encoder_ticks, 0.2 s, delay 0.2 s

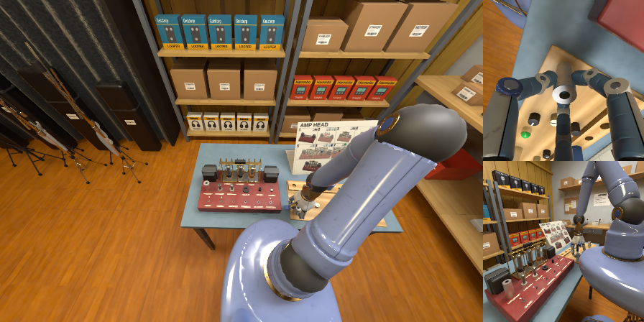R joints 45 28 21 145 -50 13 28, 302 -113 55, 0 0 -100, 100 -9 0, 20, tips 0 -18 146, 16 10 146, -15 9 146. Torso joints 596. Base. Head 0 52. Camera 15 151 794, 61 0 -79, 0 -100 0
2558,2371,2287,3697,1475,2194,2370,20,0,-18,146,16,10,146,-15,9,146,596,0,0,2048,2049,2641

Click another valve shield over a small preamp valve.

2728,2279,2490,3700,1648,2303,2222,6,0,0,138,-5,-3,134,6,-3,133,596,0,0,2048,2048,2641
